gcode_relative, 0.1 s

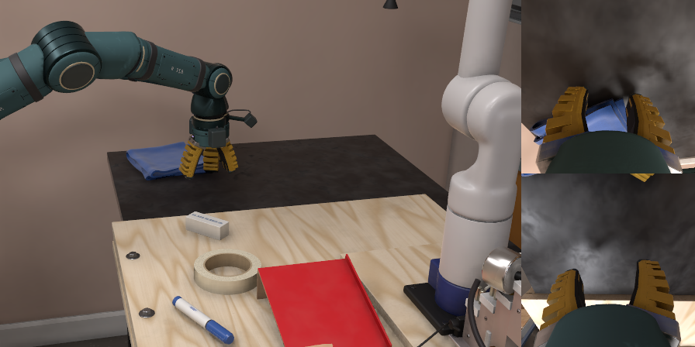R 664 10 49, 0 0 -100, 98 17 0, 67. L 711 174 3, 0 0 -100, -36 -93 0, 52. Camera 366 -1428 629, 26 89 -37, 96 -27 3

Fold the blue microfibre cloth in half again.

T1 G91 G1 X0.0 Y0.0 Z0.0 A0.0 B0.0 C0.0 S66.3
T2 G91 G1 X0.0 Y0.0 Z0.0 A0.0 B0.0 C0.0 S45.5
